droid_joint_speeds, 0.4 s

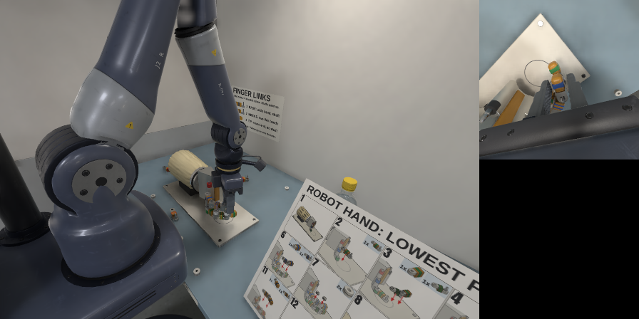R joints -4 37 121 0 22 28, 352 19 94, 0 0 -100, -41 -91 0, 27. Torso joints 577. Base. Camera 37 -369 500, 60 66 -46, 75 -66 3

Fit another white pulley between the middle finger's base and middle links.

[0.00, -0.14, 0.01, 0.00, 0.13, 0.00, 0.76, 0.001, 0.000, 0.000, 0.000]
